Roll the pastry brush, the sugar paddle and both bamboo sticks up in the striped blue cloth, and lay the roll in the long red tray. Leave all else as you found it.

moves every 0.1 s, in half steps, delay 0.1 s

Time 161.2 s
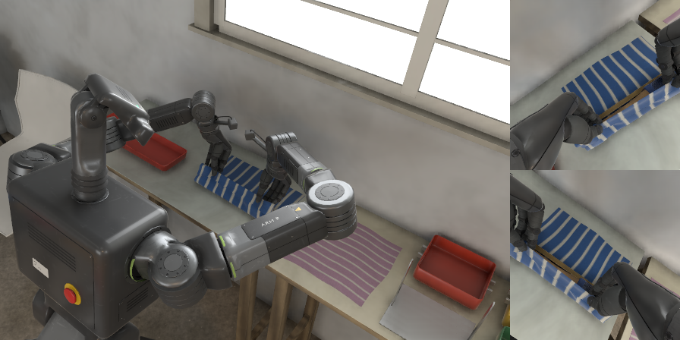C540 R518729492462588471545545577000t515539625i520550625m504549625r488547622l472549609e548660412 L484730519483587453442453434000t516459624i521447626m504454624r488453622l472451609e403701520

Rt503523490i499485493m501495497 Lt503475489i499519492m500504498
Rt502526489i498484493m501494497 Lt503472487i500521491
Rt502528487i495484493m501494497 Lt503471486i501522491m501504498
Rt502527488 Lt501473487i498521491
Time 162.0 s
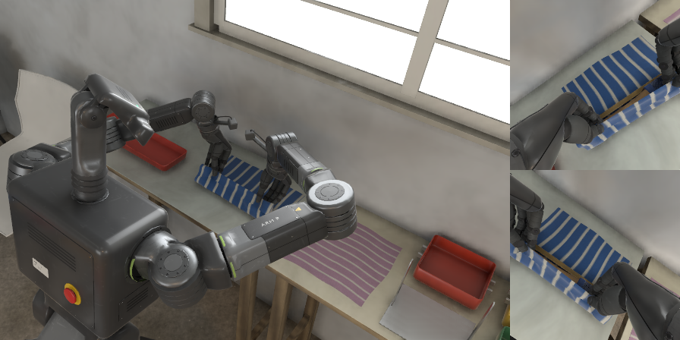C540 R519729492462588471545545577000t515540624i522550625m504548625r488547622l472549609e549660412 L484730519483587453442453434000t519459625i523447626m505455623r488453622l472451609e403701520

Rt503527488 Lt498486495i497513495m500499500
Rt502523491i497486494m500495497 Lt499485494i499515494
Rt503525489i497483493m500493497 Lt500482493i499516494m500501500
Rt502523490i496484493m500493497 Lt499483493
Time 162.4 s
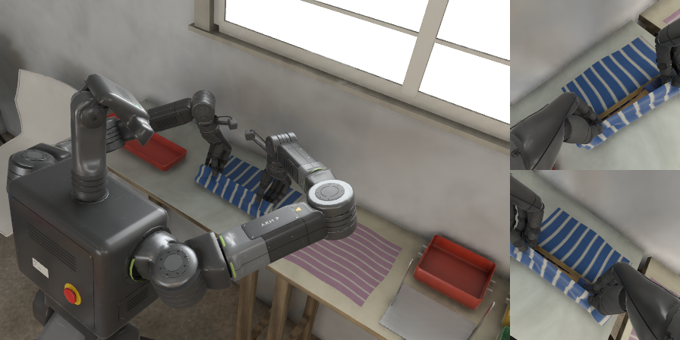C540 R519729492462588471545545577000t516541624i523551626m504549625r488547622l472549609e549660412 L484730519483587453442453434000t518459625i522446627m505455623r488453622l472451609e403701520

Rt501519492i497487494m501495497 Lt498486495i496514495m500501500
Rt501514495i498489496m501496498 Lt499484494
Ri496490496 Lt499486495
hold
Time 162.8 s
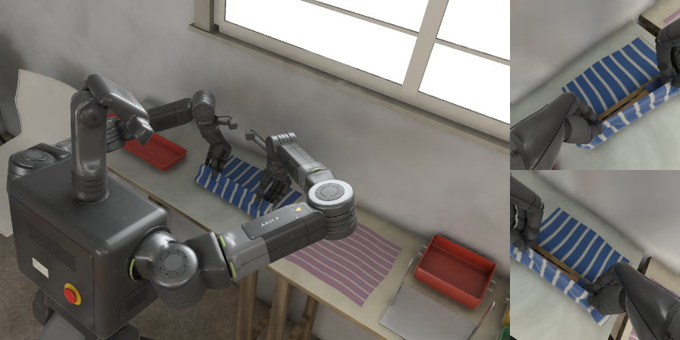C540 R519729492462588471545545577000t516541624i524551626m504549625r488547622l472549609e549660412 L484730519483587453442453434000t517459625i521447626m504455624r488453622l472451609e403701520

Rt501515494i498488495 Lt500483493i499515494
Rt502518493i498487495m500495498 Lt500480492i499516494
Rt502522491i497486494m501494497 Lt501477490i498518493m500502499
Rt501516494i497489496m501496498 Lt499483494i498514495m500500499
Rt502515495i500489496 Lt498485494i496513495m500499500
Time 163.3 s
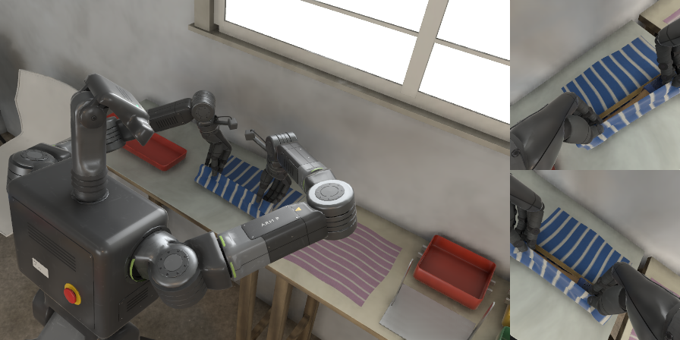C540 R518729492462588471545545577000t514540624i520551626m504549626r488547622l472549609e548660412 L484730519483587453442453434000t518459625i524448626m504455624r488453622l472451609e403701520

Rt503517494i502487495m500495497 Lt499482493i495513495m500501500
Rt502520492i500485494m500494496 Lt500479491i497516493m500502499
Rt502521492 Lt501478491i497517493
Rt501514495i497489496m500496498 Lt499486495i495512496m501500500
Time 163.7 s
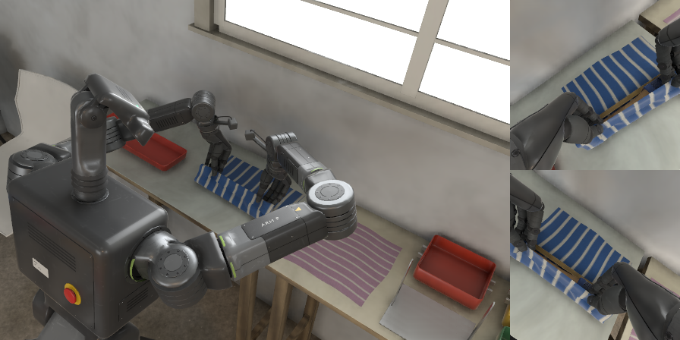C540 R519729492462588471545545577000t516540625i523551626m504549626r488547622l472549609e549660412 L484730519483587453442453434000t518459625i525448626m504455624r488453622l472451609e403701520

Rt500514495
hold
Rt501516494i498488495m501496498 Lt500484494i498514495m500501500
Rt502519492i498486494m501495497 Lt501481492i498516494m499502499
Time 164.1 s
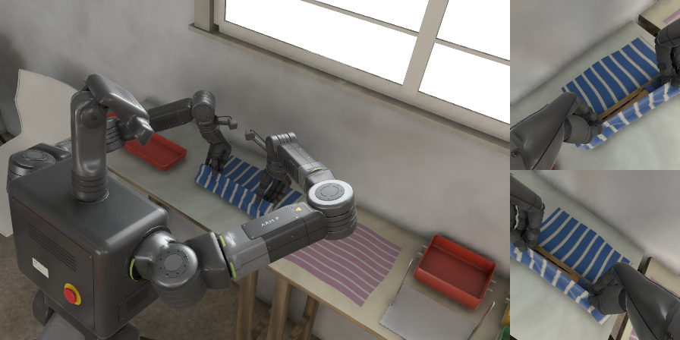C540 R518729492462588471545545577000t515541624i521551626m503549625r488547622l472549609e548660412 L484730519483587453442453434000t516458625i522447626m505454624r488453622l472451609e403701520

Rt503522491i498484493m501494497 Lt501478491i497517493m500503499
Rt502517494i498486495m501495498 Lt500483493i495514494m500501499
Rt502514495i501487495 Lt499486495i494511496m500501500
Rt503517493i502485494 Lt500483493i495514494m500502499
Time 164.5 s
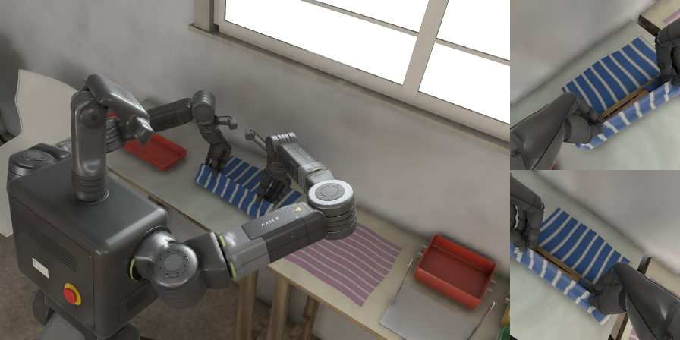C540 R518729492462588471545545577000t514541624i518552626m504550626r488547622l472549609e548660412 L484730519483587453442453434000t517458625i525448626m505454624r488453622l472451609e403701520

Rt502521491i499485494m500493496 Lt501481492i497517493
Rt502524489i497485493 Lt502478490i497518492m500503498
Rt501520492i496488495m500495497 Lt501477489
Rt501516494i498490496m501496498 Lt500483493i496515494m500502499
